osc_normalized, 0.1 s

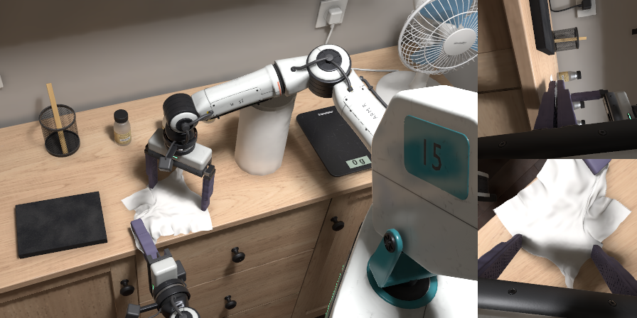R 540 -237 853, 0 0 -100, 100 -3 0, 123. L 574 -109 863, 76 -65 -5, 4 -3 100, 2. Camera 176 516 1962, 19 -62 -76, -92 -39 9

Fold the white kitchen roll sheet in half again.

[0.004, -0.002, 0.050, 0.000, 0.000, 0.000, -0.93, 0.000, 0.000, 0.000, 0.000, 0.000, 0.000, 1.00]
